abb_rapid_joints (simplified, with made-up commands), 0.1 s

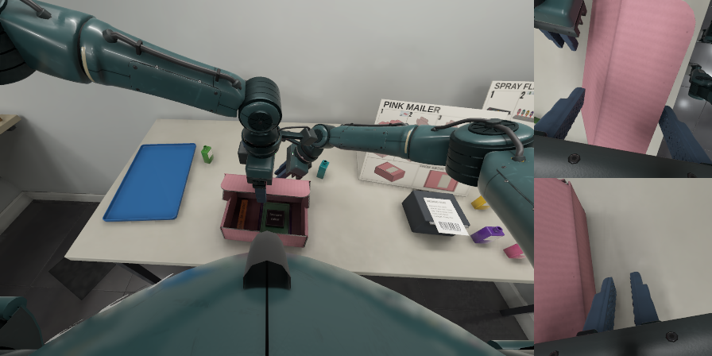R joints 78 23 -109 66 118 -41 -58, 553 -38 74, 7 54 -84, 100 -9 3, 18. L joints 109 14 -114 106 96 -66 -8, 412 6 223, 13 -2 -99, -98 11 -13, 84. Torso joints 491. Base. Head 0 50. Camera 107 0 594, 64 0 -77, 0 -100 0
T_ROB_R: MoveAbsJ [78.0,22.6,-108.5,66.5,118.1,-41.0,-58.1], v10, fine, tool0;
T_ROB_R: g_MoveTo 18.3;
T_ROB_L: MoveAbsJ [109.3,14.1,-113.6,106.0,95.8,-66.2,-8.1], v10, fine, tool0;
T_ROB_L: g_MoveTo 84.4;
Set_torso [491.0];
Set_base [0.0,0.0,0.0];
Set_head [0.0,50.0];

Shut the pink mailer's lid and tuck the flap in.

T_ROB_R: MoveAbsJ [78.0,22.6,-108.5,66.4,118.1,-41.0,-58.1], v10, fine, tool0;
T_ROB_L: MoveAbsJ [111.0,15.0,-112.4,109.4,96.4,-67.2,-5.8], v150, fine, tool0;
T_ROB_L: g_MoveTo 69.7;
Set_base [0.1,0.1,0.0];
Set_head [0.1,49.9];
